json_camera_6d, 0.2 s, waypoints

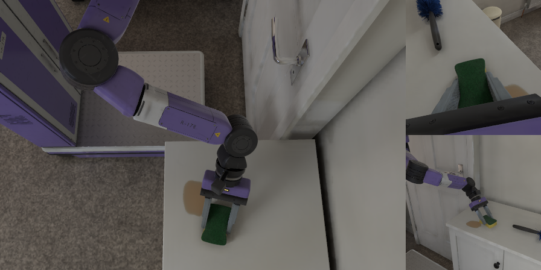R 35 228 891, -16 87 47, -97 -21 7, 52. Camera 941, 0 -30 -95
{"arm": {"position": [0.035, 0.228, 0.891], "rotation": [-0.158, 0.448, -0.880, -0.975, -0.212, 0.067], "gripper": 0.052}}

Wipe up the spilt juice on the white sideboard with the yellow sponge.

{"arm": {"position": [0.014, 0.213, 0.900], "rotation": [-0.158, 0.448, -0.880, -0.975, -0.211, 0.068], "gripper": 0.050}}
